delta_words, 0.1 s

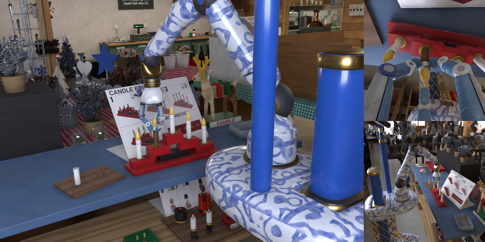R -112 392 1220, 1 100 -2, 99 0 15, 16, tips 0 -15 147, 15 9 146, -14 8 147. Base. Camera 547, -1 29 96, 100 3 0

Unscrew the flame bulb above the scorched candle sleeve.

R right 0 tipaway 0 close 15t500504498i495497498m506496497 B500500500
